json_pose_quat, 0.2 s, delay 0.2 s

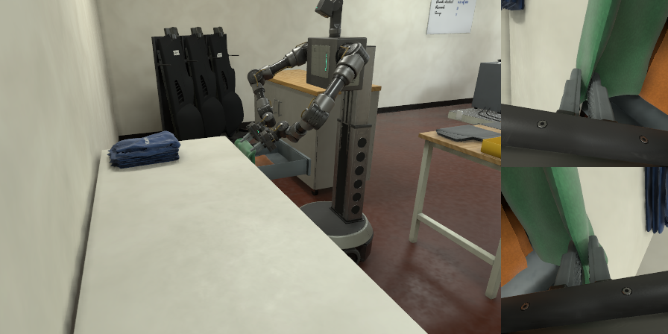R 571 -86 820, 83 12 -54, 55 2 84, 11. L 560 91 819, 84 -8 -54, -54 -2 -84, 10. Base. Camera 1075 1860 1446, -25 -90 -36, -96 28 -2
{"right": {"position": [0.571, -0.086, 0.820], "rotation": [0.304, 0.594, 0.648, 0.368], "gripper": 0.011}, "left": {"position": [0.560, 0.091, 0.819], "rotation": [0.310, -0.611, 0.628, -0.367], "gripper": 0.010}, "base": [0.000, 0.000, 0.000]}

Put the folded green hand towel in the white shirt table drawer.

{"right": {"position": [0.545, -0.088, 0.816], "rotation": [0.297, 0.599, 0.651, 0.360], "gripper": 0.006}, "left": {"position": [0.535, 0.092, 0.813], "rotation": [0.304, -0.617, 0.632, -0.358], "gripper": 0.006}}
